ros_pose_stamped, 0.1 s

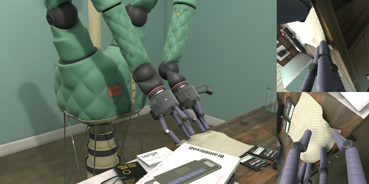R 559 -60 24, 72 5 -69, -30 -88 -38, 50. L 553 47 21, 72 -2 -69, -69 -3 -72, 3. Camera 1071 -686 380, -73 63 -26, 65 76 0
right_pose: {position: {x: 0.5591, y: -0.0597, z: 0.0236}, orientation: {x: -0.892, y: 0.218, z: -0.377, w: 0.119}}
right_gripper: {position: 0.0502}
left_pose: {position: {x: 0.5534, y: 0.0474, z: 0.0205}, orientation: {x: -0.657, y: 0.643, z: -0.290, w: 0.266}}
left_gripper: {position: 0.0035}

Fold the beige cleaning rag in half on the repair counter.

right_pose: {position: {x: 0.5585, y: -0.0607, z: 0.0278}, orientation: {x: -0.893, y: 0.213, z: -0.379, w: 0.116}}
right_gripper: {position: 0.0402}
left_pose: {position: {x: 0.5537, y: 0.0475, z: 0.0203}, orientation: {x: -0.658, y: 0.643, z: -0.290, w: 0.266}}
left_gripper: {position: 0.0000}
